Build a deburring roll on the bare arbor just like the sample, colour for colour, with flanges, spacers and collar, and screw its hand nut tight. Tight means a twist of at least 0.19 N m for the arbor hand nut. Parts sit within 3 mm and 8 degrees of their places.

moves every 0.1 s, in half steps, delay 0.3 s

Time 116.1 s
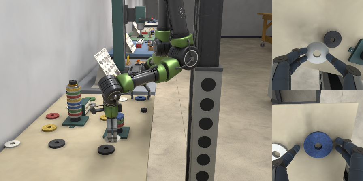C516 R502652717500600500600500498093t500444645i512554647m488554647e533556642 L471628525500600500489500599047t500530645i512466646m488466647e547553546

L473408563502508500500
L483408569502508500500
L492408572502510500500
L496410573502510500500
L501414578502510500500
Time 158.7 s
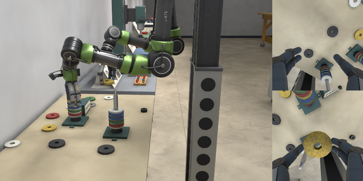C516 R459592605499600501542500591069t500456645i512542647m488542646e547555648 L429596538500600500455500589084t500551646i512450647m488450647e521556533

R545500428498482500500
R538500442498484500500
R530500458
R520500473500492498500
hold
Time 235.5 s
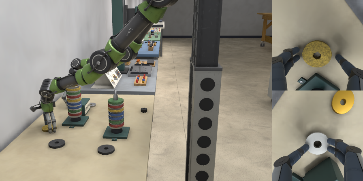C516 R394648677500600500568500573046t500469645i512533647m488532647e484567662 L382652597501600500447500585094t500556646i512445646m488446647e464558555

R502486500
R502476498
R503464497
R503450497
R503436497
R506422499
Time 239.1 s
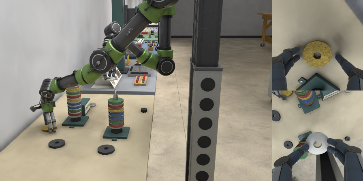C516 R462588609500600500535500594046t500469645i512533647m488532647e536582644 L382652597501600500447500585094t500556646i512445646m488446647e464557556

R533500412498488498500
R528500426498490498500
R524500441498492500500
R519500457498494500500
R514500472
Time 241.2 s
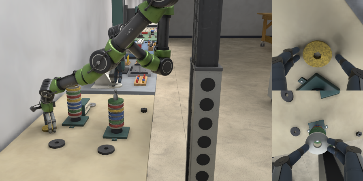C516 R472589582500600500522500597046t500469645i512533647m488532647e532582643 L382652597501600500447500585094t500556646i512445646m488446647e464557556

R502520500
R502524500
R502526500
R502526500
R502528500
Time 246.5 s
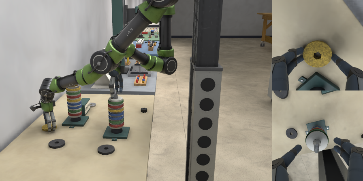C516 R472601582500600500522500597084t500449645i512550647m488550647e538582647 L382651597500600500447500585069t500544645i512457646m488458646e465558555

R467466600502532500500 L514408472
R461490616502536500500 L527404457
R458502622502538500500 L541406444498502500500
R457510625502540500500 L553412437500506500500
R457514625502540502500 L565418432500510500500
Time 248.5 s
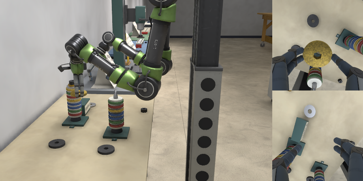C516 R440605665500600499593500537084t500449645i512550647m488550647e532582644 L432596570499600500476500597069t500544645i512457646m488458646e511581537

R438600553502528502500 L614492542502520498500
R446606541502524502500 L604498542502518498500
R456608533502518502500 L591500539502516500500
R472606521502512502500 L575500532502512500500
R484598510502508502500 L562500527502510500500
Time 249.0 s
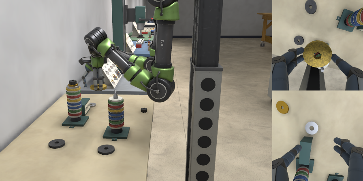C516 R428621681501600499599499514084t500449645i512550647m488550647e522582649 L455590575499600500491500600069t500544645i512457646m488458646e524582534

R493588504 L545500518
R496576501 L531500511
R500562500 L518500506500502498500
R502550498
R502536498
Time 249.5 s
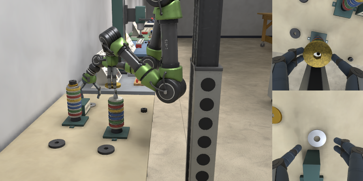C516 R422642686501600499600499505084t500449645i512550647m488550647e518581651 L470590582499600500500500600069t500544645i512457646m488458646e533582529

R502524498
hold
hold
hold
L502498498
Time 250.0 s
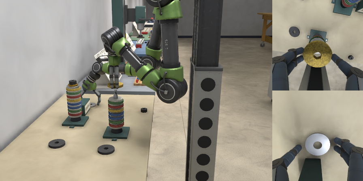C516 R422652686500600500600500505084t500449645i512550647m488550647e517581651 L472590583500600500501500600069t500544645i512457646m488458646e533582528

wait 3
L504502499
L503506497
L503514497
Ri500500499 L503520497
L502524500
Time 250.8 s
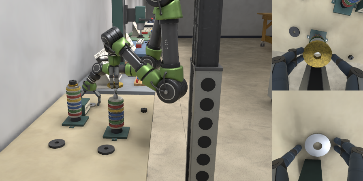C516 R422653686500600500600500505084t500449645i512550647m488550647e517581651 L472590582500600500501500600069t500544645i512457646m488458646e533582528

L502526500
L502526500
Ri500500501 L502526500
L502526500
L502528500
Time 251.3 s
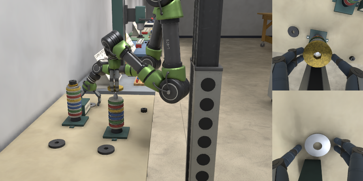C516 R422653686500600500600500505084t500449645i512550646m488550647e517581651 L472595582500600500501500600069t500544645i512457646m488458646e536581527

L502528500
L502526500
L502522498
L502516498
Ri500500499 L502510498
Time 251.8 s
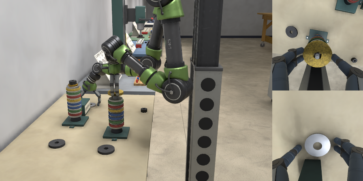C516 R422653686500600500600500505084t500449645i512550647m488550647e517581651 L472600582501600500501500600069t500544645i512457646m488458646e539581525

hold
hold
hold
hold
Ri500500501
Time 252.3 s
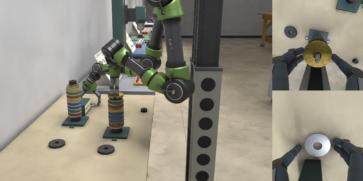C516 R422653686500600500600500505084t500449645i512550646m488550647e517581651 L472603582500600500501500600069t500544645i512457646m488458646e540580524

Lt500492500i500507500m500506500
Lt500497500i500502500m500502500
Lt500501500i500499500m500499500
Lt500502500i500498500m500498500
Lt500503500i500497500m500497500
Lt500504500i500496500m500496500
Ri500500499 Lt500510500i500491500m500490500
Lt500508500
Lm500494500
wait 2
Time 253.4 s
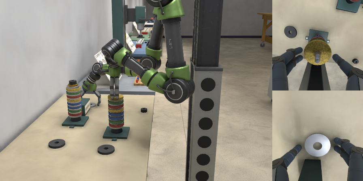C516 R422653686500600500600500505084t500449645i512550647m488550647e517581651 L472603582500600500501500600081t500550645i512452647m488452647e540580524

Ri500500501
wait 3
L502500500
hold
hold
R502500500t500501500m500499500
Rt500506500i500496500m500496500
Rt500513500i500491500m500491500
Rt500520498i500485499m500485499
Rt500517498i500485499m500486499
Rt500492500i500503500m500504500
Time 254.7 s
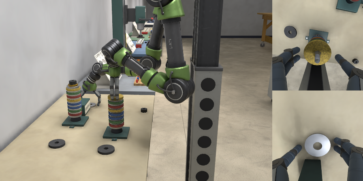C516 R422653686500600500600500505082t500450645i512550647m488549647e517581651 L472603582500600500501500600091t500555645i512446646m488446647e540580524

Rt500488501i500506500m500506500
Rt500487500i500507500m500507500
Rt500495500i500506500m500504500
Rt500500501m500501500
Rt500506500i500496500m500495500
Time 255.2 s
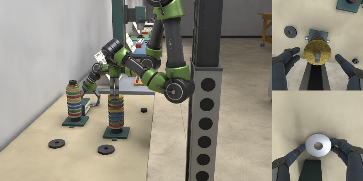C516 R422653686500600500600500505070t500456645i512543646m488543647e516581651 L472603582500600500501500600091t500555645i512446646m488446647e540580524

Rt500505500
Rm500495500
Rt500505500i500495500m500495500
Rt500505500i500495500m500495500
Rt500505500i500495500m500495500
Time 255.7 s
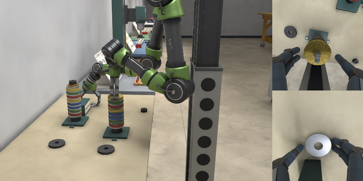C516 R422653686500600500600500505073t500455645i512545646m488544646e517581651 L472603582500600500501500600091t500555645i512446646m488446647e540580524

Rt500505500i500495500m500495500
Rt500501500i500495500m500500501
Ri500500501
Rt500507500i500496500m500495500
Rt500514498i500491499m500489499
Rt500519496i500486497m500485497 L502500500
hold
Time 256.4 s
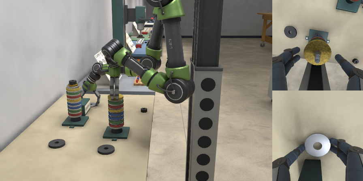C516 R422653686500600500600500505063t500459645i512539647m488539647e516581651 L472603582500600500501500600091t500555645i512446646m488446647e540580524

Rt500518496i500484497m500483497
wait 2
Ri500485498 L502490498
R502496500 L502480498
R502494500 L502458498
R502490500 L499440494t500499500i500501500m500501500
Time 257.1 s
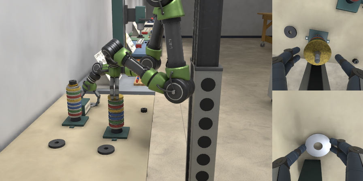C516 R422653686501600500600499505059t500462645i512538646m488539646e516581651 L472603582500600500501500600091t500555645i512446646m488446647e540580524

R502488500 L484428475500496502500
R502486500 L466430450500490500500
R500486500 L446452424500484500500
R500486500 L436478406500478500500
R502486498 L432500392498474500500
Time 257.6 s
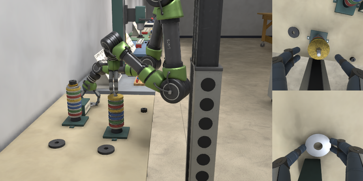C516 R422652686500600500600500505059t500462645i512538646m488539646e517581651 L470594580500600500500500600090t500554645i512447646m488447647e537581526

R502488498 L439510385498468500500
L450516380498462500500
L462520377498458500500
L472524375498454500500
L476526376498454500500
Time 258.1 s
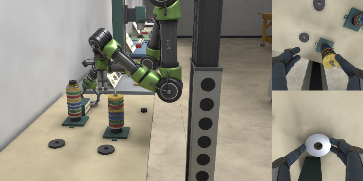C516 R422649686500600500600500505059t500462645i512538646m488539646e517581651 L458590561500600501483499599090t500554645i512447646m488447647e532582532

L478526378498452500500
L480526377498452500500
L481526379498452500500
L481524381498452500500
L483522391498456500500
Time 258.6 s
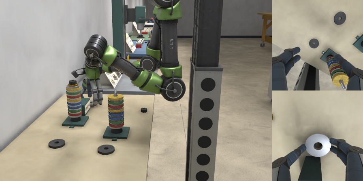C516 R422649686500600500600500505059t500462645i512538646m488539646e517581651 L451595537500600501453499588090t500554645i512447646m488447647e533582535

L486520403496460501500
L490516418496468501500
L491514434498474500500
L495510452498482500500
L497506468498488500500
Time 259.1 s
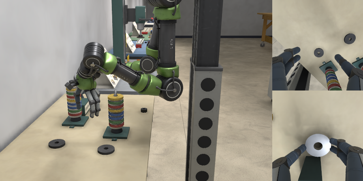C516 R422649686500600500600500505059t500462645i512538646m488539646e517581651 L447599515500600501429499570090t500554645i512447646m488447647e529582536

L498502482
L500500492500496500500
hold
hold
hold
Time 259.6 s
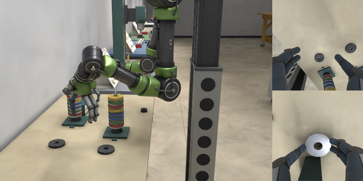C516 R422649686500600500600500505059t500462645i512538646m488539646e517581651 L446601507500600500422500562090t500554645i512447646m488447647e527582536

R502494500
R504488501
R504476501
R506464501
R506448501
R510434500
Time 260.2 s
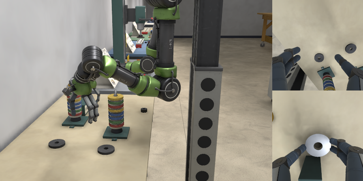C516 R422648686500600500600500505059t500462645i512538646m488539646e517581651 L446601506500600500421500562090t500554645i512447646m488447647e527582535

R514418499500498500500
R519408494500494500500
R529400483500490500500
R537396475500484500500
R547396465500480500500
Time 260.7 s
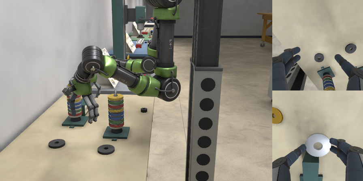C516 R424637686500600500600500506059t500462645i512538646m488539646e519581650 L446601506500600500421500562090t500554645i512447646m488447647e527582535

R554400457500476498500
R555408444500472498500
R555416434500470498500
R552428423500466498500
R551440410500462498500
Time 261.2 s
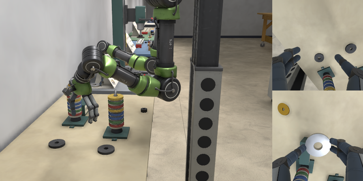C516 R432616680500600500598500518059t500462645i512538646m488539646e524582648 L446601506500600500421500562090t500554645i512447646m488447647e527582535

R547452401498460498500
R546460395498458498500
R543464392498458500500
R543466390498458500500
R543466390498458500500
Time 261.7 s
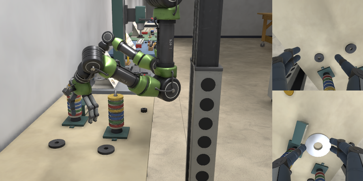C516 R441603663500600501591500541059t500462645i512538646m488539646e531582644 L446601506500600500421500562090t500554645i512447646m488447647e527582535

R543466390498458498500
R543466390498458498500
R543468390498460498500
R545470389498460500500
R545470389498460500500
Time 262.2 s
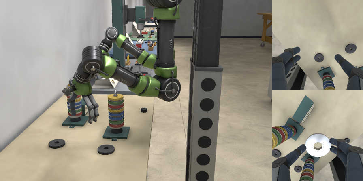C516 R450596641500600501576500565059t500462645i512538646m488539646e538582643 L446601506500600500421500562090t500554645i512447646m488447647e527582535

R545474389498460500500
R544480387498462498500
R544488385498464498500
R544496385498468498500
R544500385498470498500
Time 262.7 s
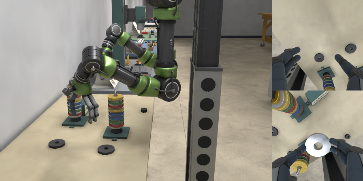C516 R458591619500600501555500583059t500462645i512538646m488539646e539582644 L446601506500600500421500562090t500554645i512447646m488447647e527582535

R543504390498472500500
R538504397498474500500
R535504408498476500500
R527502422498480498500
R523502437498484498500
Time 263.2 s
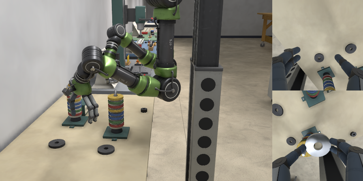C516 R466590597500600501536500593059t500462645i512538646m488539646e537582646 L446601506500600500421500562090t500554645i512447646m488447647e527582535

R519500457498488500500
R514500472498492500500
R509500486
hold
hold
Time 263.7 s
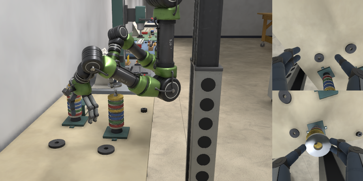C516 R471591583500600500524500597059t500462645i512538646m488539646e533582644 L446601506500600501421500562090t500554645i512447646m488447647e527582535

hold
R502502500
R502506502
R502512502
R502518502
R502522502
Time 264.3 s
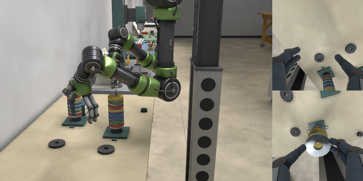C516 R471591582500600500523500597059t500462645i512538646m488539646e533582643 L446601506500600501421500562090t500554645i512447646m488447647e527582535

R502526502
R502526500
R502526500t500517497
R502526500
R502526502
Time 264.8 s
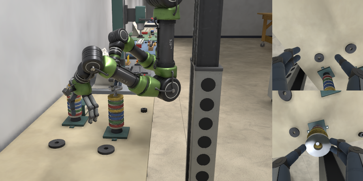C516 R472595582500600500523500597059t500462645i512538646m488539646e534582645 L446601506500600501421500562090t500554645i512447646m488447647e527582535

R504524501
R504518501
hold
hold
R502502500
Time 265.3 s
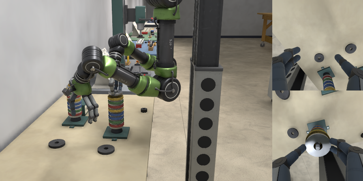C516 R471600582500600500523500597059t500462645i512538646m488539646e537582647 L446601506500600501421500562090t500554645i512447646m488447647e527582535

hold
hold
R502498502
hold
hold
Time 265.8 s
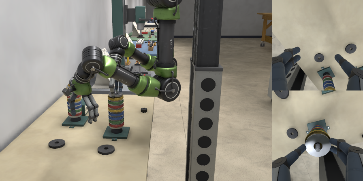C516 R472602582500600500523500597059t500462645i512538646m488539646e537582647 L446601506500600501421500562090t500554645i512447646m488447647e527582535

R503498503
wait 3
Rt500513498i500488498m500487498
Rt500504500i500496500m500496500
Rt500499500i500501500m500501500
Rt500498500i500502500m500502500
Rt500497500i500503500m500503500
Rt500497500i500504500m500504500
Rt500489500i500510500m500510500
Rm500508500
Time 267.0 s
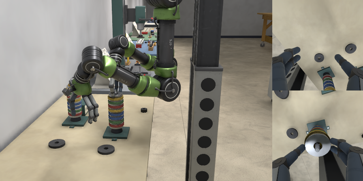C516 R472602582500600500523500597063t500460645i512540646m488540647e538582647 L446601506500600501421500562090t500554645i512447646m488447647e527582535

Rt500493500
hold
hold
hold
R502490502i500499500
R502478502t500501500
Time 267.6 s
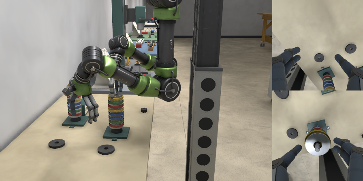C516 R472602582500600500523500597083t500449645i512550646m488549647e538582647 L446601506500600501421500562090t500554645i512447646m488447647e527582535

R501458504t500505500i500496500m500497500
R498442511500502500500t500504500
R490432535500510500500t500504500
R480434564502520500500t500508500i500493500m500493500
R470456593502528500500t500502500i500498500m500499500
R464478611502534500500t500507500i500494500m500495500
